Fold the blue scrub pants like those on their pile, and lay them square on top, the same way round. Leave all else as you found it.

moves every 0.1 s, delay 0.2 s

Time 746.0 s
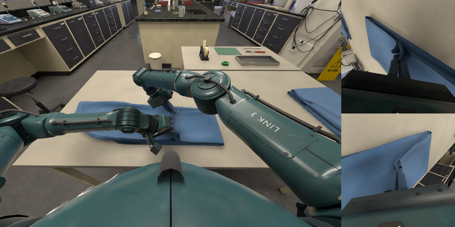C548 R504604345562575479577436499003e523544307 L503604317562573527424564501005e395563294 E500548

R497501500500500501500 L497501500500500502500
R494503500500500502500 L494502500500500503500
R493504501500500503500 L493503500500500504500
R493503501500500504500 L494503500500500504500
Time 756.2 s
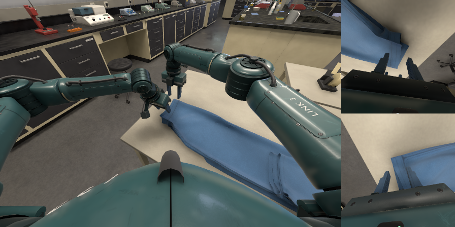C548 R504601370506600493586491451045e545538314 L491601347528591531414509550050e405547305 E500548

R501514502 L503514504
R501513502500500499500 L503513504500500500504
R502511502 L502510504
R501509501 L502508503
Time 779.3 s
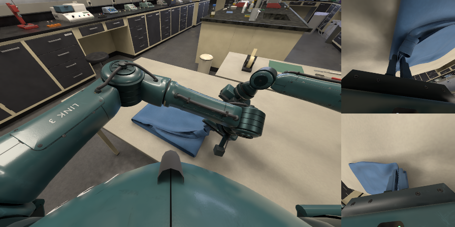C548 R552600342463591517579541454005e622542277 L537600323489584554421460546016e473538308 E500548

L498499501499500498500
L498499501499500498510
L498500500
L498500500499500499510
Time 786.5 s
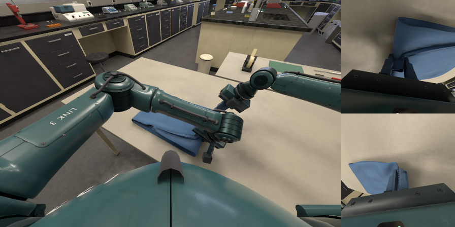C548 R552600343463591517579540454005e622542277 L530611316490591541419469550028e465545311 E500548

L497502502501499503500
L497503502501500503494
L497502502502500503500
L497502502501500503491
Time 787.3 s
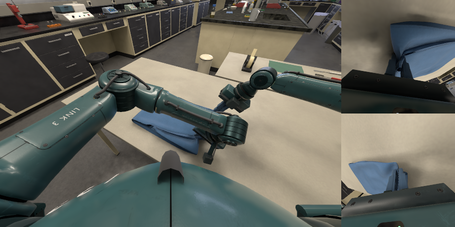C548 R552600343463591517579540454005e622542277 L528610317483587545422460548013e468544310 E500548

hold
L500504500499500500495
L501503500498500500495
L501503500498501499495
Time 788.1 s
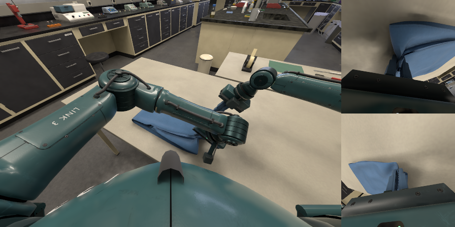C548 R552600343463591517579540454005e622542277 L528609317482587546422459548011e468544310 E500548

R498500501499500499514
R498499501499500498500
R498499501499500498514
R498500500499500498500
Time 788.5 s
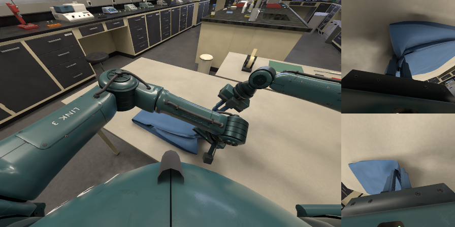C548 R552600343464592516580539454019e622542278 L528609317482587546422459548011e468544310 E500548

R498500501499500499511
R498500501499500499500
R498500501499500498511
R498500500499500498500
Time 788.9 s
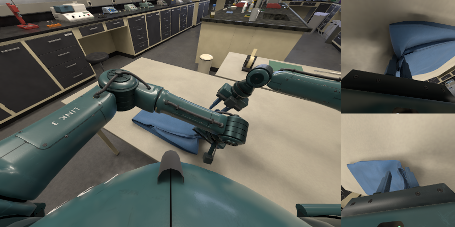C548 R551600343467593515581537454039e621541280 L528609317482587546422459548011e468544310 E500548

R498500500499500498506
R498501500498500498500
R498501500497500499500
R498501499497500499500
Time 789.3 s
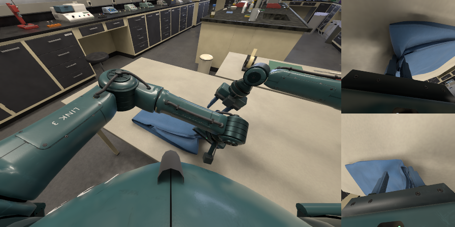C548 R550600343469594514582534453054e620541282 L528609317482587546422459548011e468544310 E500548

R497501497497500499500
R496501495496500499500
R496502494496500500500
R496502493496500500500
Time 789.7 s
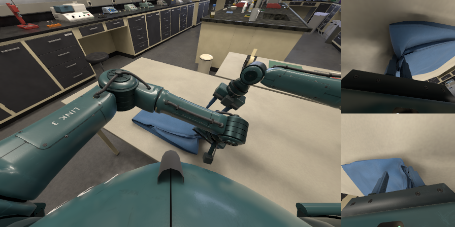C548 R549600342471595509582530452054e618541284 L528609317482587546422459548011e468544310 E500548

R495502492496500499500
R494502491496500499500
R494503490496500500500
R495504490496500500500
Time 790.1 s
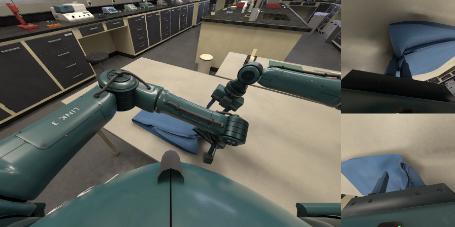C548 R547601339472596504583526450054e617541285 L528609317482587546422459548011e468544310 E500548

R496503491497500499500
R497502494
hold
hold
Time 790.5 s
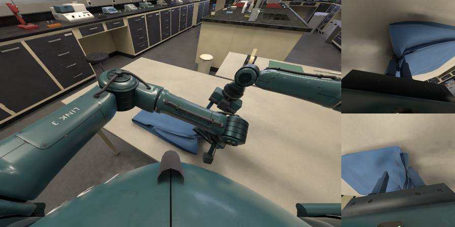C548 R545602335473596499583523449054e616541286 L528609317482587546422459548011e468544310 E500548

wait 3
R500500501
hold
R500500501
hold
hold
R500502500
R501504499499500500500
R501506499
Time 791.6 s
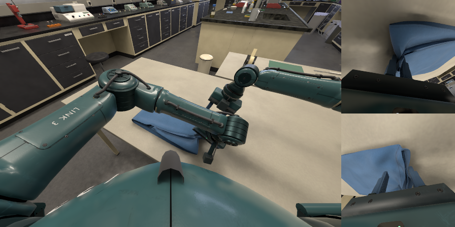C548 R545602335473596499583523449054e616541286 L528609317482587546422459548011e468544310 E500548

R501506499500500500503
R501507499500500500500
R501507499
R500508499
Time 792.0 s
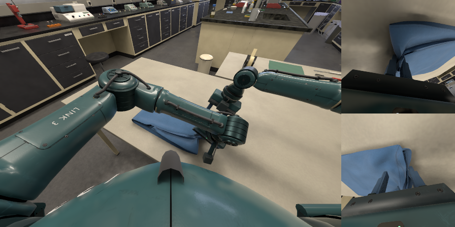C548 R545604334473596499583523448057e616542286 L528609317482587546422459548011e468544310 E500548

R500508499
R500507500
R500506501
R499506501
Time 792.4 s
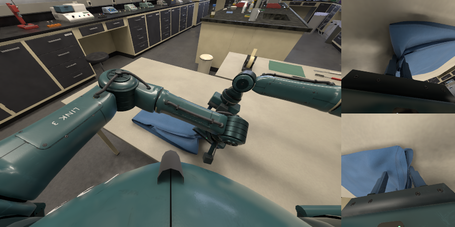C548 R545607334473596498583522448057e616543286 L528609317482587546422459548011e468544310 E500548

R499505500
R500503500
hold
hold
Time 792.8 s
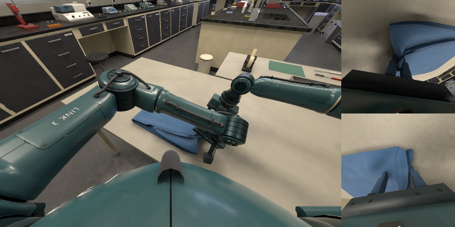C548 R545609334473596498583522448057e616544286 L528609317482587546422459548011e468544310 E500548

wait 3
R500501500
R500502500
R500504500
R500504501
R500504501
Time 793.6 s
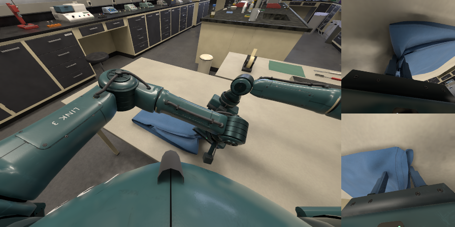C548 R545610334473596498583522448057e616545286 L528609317482587546422459548011e468544310 E500548

R500503500
R500503500
R500504501
R500504501
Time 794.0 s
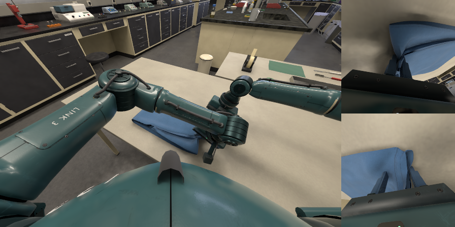C548 R545611334473596498583522448057e616545286 L528609317482587546422459548010e468544310 E500548

hold
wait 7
R500504501500500501494
R499503501
R497503502501500501492
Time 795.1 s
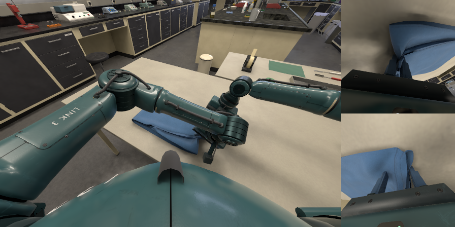C548 R545612334473596498583522448057e616545286 L528609317482587546422459548010e468544310 E500548

R497503502501500502500
R498503502501500502496
R497503502501500502500
R497503502501500502494
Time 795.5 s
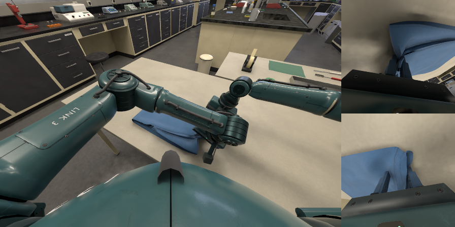C548 R544612334471596499582524449047e616546286 L528609317482587546422459548010e468544310 E500548

R497503502501500503500
R498503502501500503496
R497503502502500503500
R498503502502500503494
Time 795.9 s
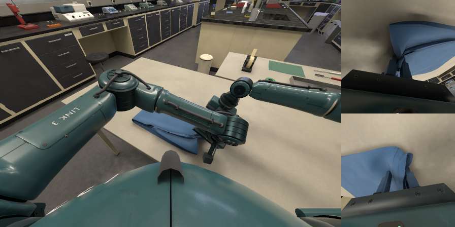C548 R543612335468595501581527449038e616546285 L528609317482587546422459548010e468544311 E500548

R497503503502500503500
R497502503501500503495
R497502503501500503500
R497502502502500503494
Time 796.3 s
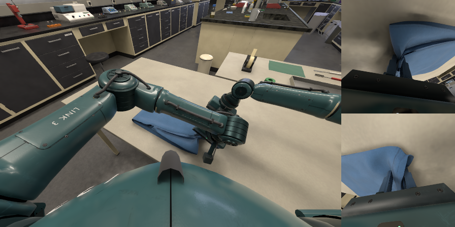C548 R542612335465594503580532450029e617547284 L528609317482587546422459548010e468544311 E500548

R498502502502500503500
R498502502502500503493
R497502502502500503500
R498503502502500503491
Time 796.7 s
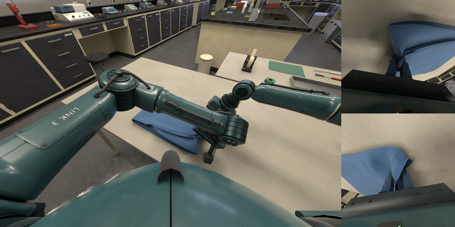C548 R541612336461592505579537450021e618548283 L528609317482587546422459548010e468544310 E500548

hold
hold
hold
R501504501499500499493
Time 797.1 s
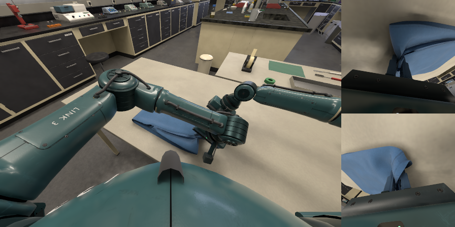C548 R540612337457590507577541451013e619548282 L528609318482587546422459548010e468544311 E500548

hold
R502505500500500499494
R502505500500501499494
R502505500499501499495
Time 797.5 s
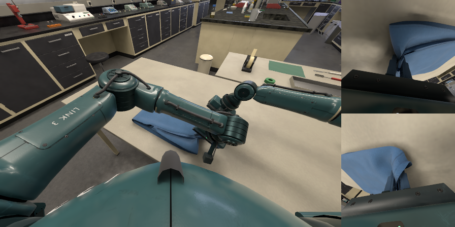C548 R540611337456590507577541452011e618548282 L528609318482587546422459548010e468544311 E500548

hold
R502504500
hold
hold
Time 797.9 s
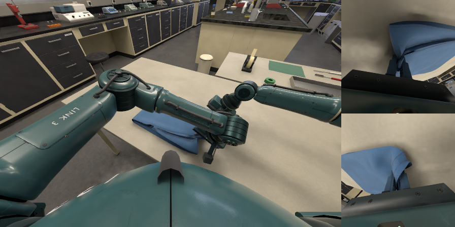C548 R540611337456590508577542451011e619548282 L528609318482587546422459548010e468544310 E500548

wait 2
R500501501499500498500 L500501500
R499497501499500497500 L499497500498500499500
R498492501499500497500 L497493501497500498500
R497488502499500497500 L497490501497501498500
R496486502499499497500 L497488501498501498500
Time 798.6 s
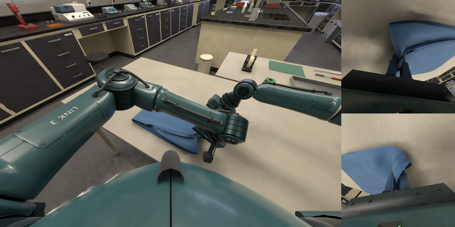C548 R540610337458590507577540451010e618548283 L528608317483587545422460548010e467543311 E500548

R496485502498499497500 L496486502499500498500
R496484502498500498500 L496486502498500497500
R496484502499500498500 L496486502
R496485502499500497500 L496487502498500498500
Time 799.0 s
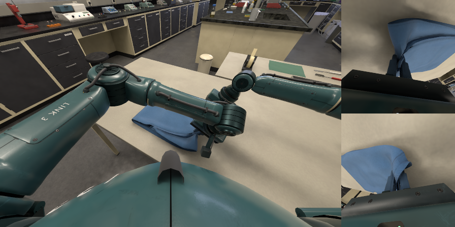C548 R538604337463593504580535450010e616545285 L526602318487590542421465550009e463541312 E500548

R497486502499500497500 L497488502
R497488502499500498500 L497490502499500498500
R498491501 L498491501
R499495501499500499500
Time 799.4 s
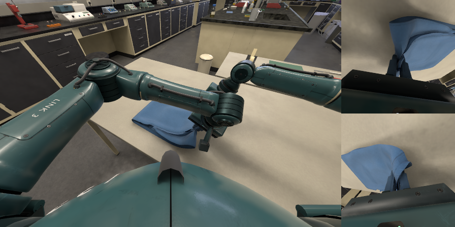C548 R537597338466594503581531450010e614543288 L525597319489591540420468550009e458539313 E500548

hold
hold
L500500500499500500500
hold
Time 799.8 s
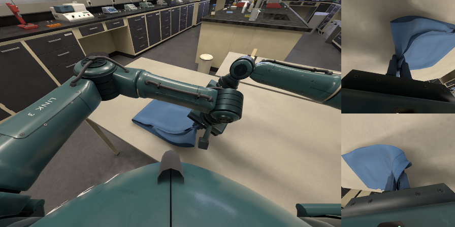C548 R536595339467594502581529449010e613542290 L524595319490591540419469551009e457538313 E500548

hold
hold
R498495501 L497496501500500499500
R495490503499499499500 L494491503
R492486504499499498500e491490510 L493487504499500498500e488491502
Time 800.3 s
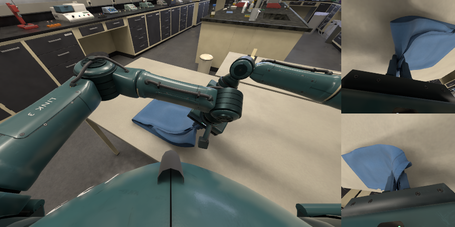C548 R536596339467594502581529449010e613542290 L524595319490592539419470551009e457538313 E500548

R491485505499500498500 L492486505498500498500
R491484505498500498500 L490484506498500497500
R490483505498500497500 L489483506498500497500
R489481506498500497500 L489482507499500497500
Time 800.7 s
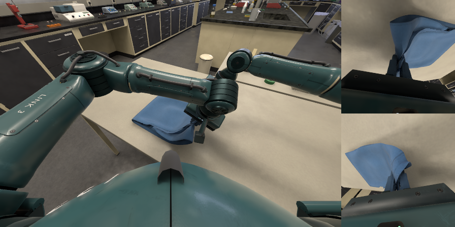C548 R534591340469595501582528450010e610539293 L522591321493592538419472551009e452535314 E500548

R488480507498500497500 L488481507499500497500
R487480508498500497500 L487481508498500497500
R486480508498500497500 L486481508498500497500
R486480508498500497500 L486480508498500497500
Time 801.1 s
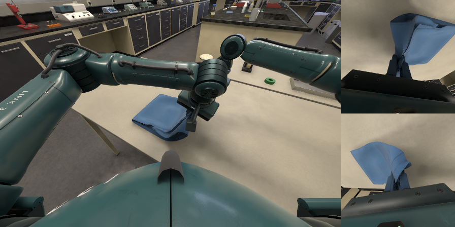C548 R529583343473596498583522449010e603535298 L517582324498593536417478552009e444532315 E500548

R486479508498500497500 L486480509498500497500
R485479508498499497500e478484510 L485480509498500497500
R485479509498499498500 L485481509499500497500
R485480509498500498500 L485481510499500498500
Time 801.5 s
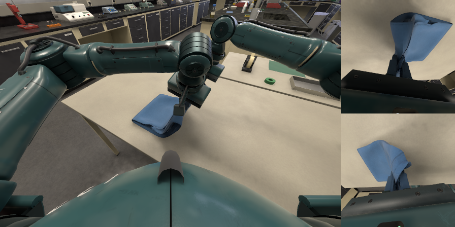C548 R523574347478597496584517448010e594530304 L510574328502594533416483552009e435530314 E500548

R485481509499500498500 L485481510498500498500
R485482509499500497500 L485482509498500498500e484493496
R485482508498500497500 L485483509499500498500e483491495
R486483508 L487484509499500498500e487495496
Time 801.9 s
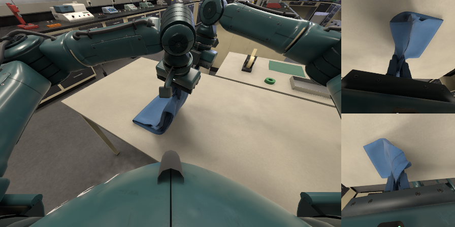C548 R517566351481598493584513448010e584524308 L505566332505595531416487553009e427527313 E500548

R487485508499500498500 L488485508498500498500e487497496
R488486508499500498500 L488487508498500498500
R488487507499500498500 L488488508499500498500
R490489506 L490490506
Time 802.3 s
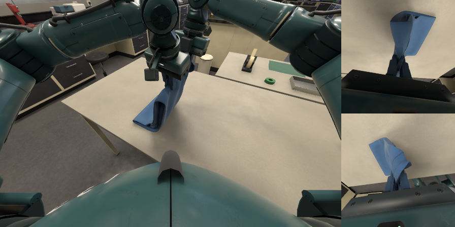C548 R510558355485598491585508447010e573520310 L498558336509595529416492553009e421525311 E500548

R492491505499500499500 L492491505500500499500
R496494503 L495494503500500499500
hold
hold
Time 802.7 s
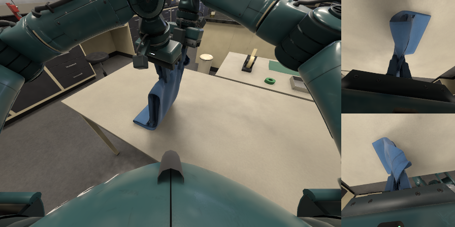C548 R505554358487599490585506447010e564517311 L493554339511595528416494553009e417524310 E500548

hold
hold
hold
R500496500e500495500 L501497500e500497500
R500489500e499488500 L501489500e500489500
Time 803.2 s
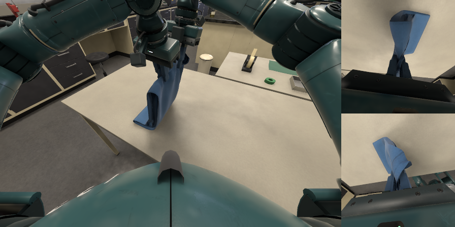C548 R505553358487599490585506447010e563517311 L493553339511595528415494553009e417524309 E500548

R500481500e499481500 L500481499e500482500
R500476499e499477500 L500476499e500478500
R500474499e499476500 L500475500e500476500
R500477500e499477500 L500477500e500477500
